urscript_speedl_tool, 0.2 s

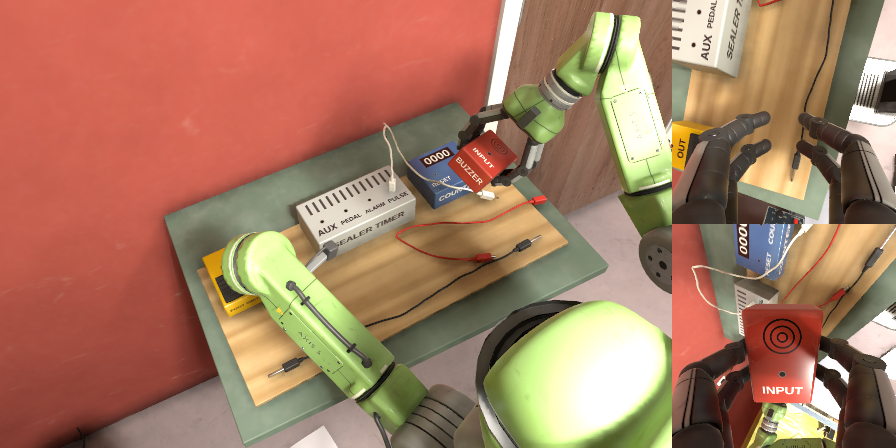R 197 706 652, -55 83 -3, 63 40 -66, 63, tips 18 -40 147, 18 39 146, -18 38 147, -18 -41 147. L -101 830 460, 17 94 28, 62 12 -78, 30, tips 18 23 147, 18 -23 147, -18 -22 147, -18 23 147. Base. Camera 956, -6 80 60, 100 8 0

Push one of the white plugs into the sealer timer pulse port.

speedl(in_tool([-0.051, 0.005, 0.132, -0.18, 0.30, 0.32]), a=5) # right
rq_move(157) # right
set_thumb([0.000, 0.000, 0.000]) # right
set_index([0.000, 0.000, 0.000]) # right
set_middle([0.000, 0.000, 0.000]) # right
set_ring([0.000, 0.000, 0.000]) # right
speedl(in_tool([-0.112, 0.044, -0.006, -0.26, -0.58, 0.31]), a=5) # left
rq_move(195) # left
set_thumb([0.000, 0.000, 0.000]) # left
set_index([0.000, 0.000, 0.000]) # left
set_middle([0.000, 0.000, 0.000]) # left
set_ring([0.000, 0.000, 0.000]) # left
set_base([0.000, 0.000, 0.00])
